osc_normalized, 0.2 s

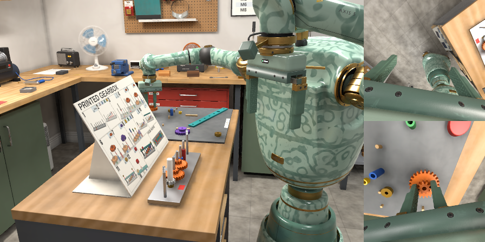R 331 -699 57, 0 0 -100, 96 -26 0, 27. L 486 305 295, 0 0 -100, 0 -100 0, 110. Base. Camera 932 771 490, -44 -84 -31, -88 47 -3

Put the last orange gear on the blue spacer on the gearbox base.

[0.005, 0.015, 0.122, 0.000, 0.000, 0.000, 0.69, 0.000, 0.000, 0.000, 0.000, 0.000, 0.000, -1.00, 0.000, 0.000, 0.000]
